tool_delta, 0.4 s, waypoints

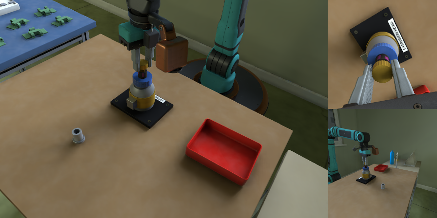R -29 402 555, 0 100 0, 79 0 61, 28. Camera 563, 5 72 69, 100 -7 0

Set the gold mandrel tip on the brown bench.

R499500496501500380472
